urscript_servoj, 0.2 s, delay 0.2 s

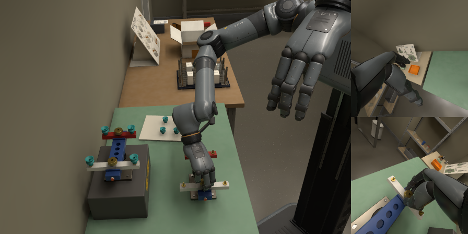R joints 50 48 -65 95 86 -48 -33, 555 -63 111, -2 0 -100, 19 98 0, 19, tips 16 28 123, 25 63 124, 6 64 124, -13 41 58. L joints 112 79 -77 90 -93 90 -129, 573 217 588, 0 0 -100, -95 -31 0, 96, tips 17 13 122, 29 -106 123, 6 -107 125, -18 -107 121. Torso joints 815. Base. Camera 982 519 875, -40 -71 -58, -85 52 -4
servoj([0.8644, 0.8374, -1.1328, 1.6552, 1.5095, -0.8302, -0.5830]) # right
rq_move(203) # right
set_thumb([0.016, 0.028, 0.123]) # right
set_index([0.025, 0.063, 0.124]) # right
set_middle([0.006, 0.064, 0.124]) # right
set_ring([-0.013, 0.041, 0.058]) # right
servoj([1.9522, 1.3812, -1.3364, 1.5642, -1.6297, 1.5758, -2.2463]) # left
rq_move(0) # left
set_thumb([0.017, 0.013, 0.122]) # left
set_index([0.029, -0.106, 0.123]) # left
set_middle([0.006, -0.107, 0.125]) # left
set_ring([-0.018, -0.107, 0.121]) # left
set_torso([0.815])
set_base([0.000, 0.000, 0.0000])

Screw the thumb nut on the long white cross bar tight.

servoj([0.6070, 0.8034, -1.0489, 1.8568, 0.6065, -0.8706, 0.5505]) # right
rq_move(243) # right
set_thumb([0.019, 0.040, 0.120]) # right
set_index([0.024, 0.057, 0.122]) # right
set_middle([0.006, 0.057, 0.122]) # right
set_ring([-0.013, 0.043, 0.056]) # right
servoj([1.9539, 1.3851, -1.3353, 1.5686, -1.6294, 1.5776, -2.2454]) # left
